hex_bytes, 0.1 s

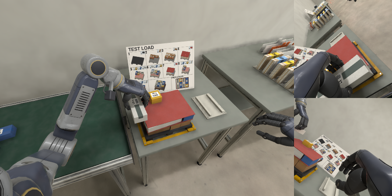R 404 439 263, -37 70 61, -36 -71 60, 21, tips 15 28 124, 21 65 126, 4 64 125, -13 65 122, -27 67 110. L -45 442 372, 0 100 0, -96 0 -29, 49, tips 15 -15 124, 21 -80 125, 4 -79 125, -13 -79 122, -28 -75 109. Base. Camera 643, 0 73 69, 100 0 0

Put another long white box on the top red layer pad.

800800800800800800C72800800800800800800800800800800800800800800800800800800800800800A5C8007F48087F480A80380080080080080080080080080085274A800
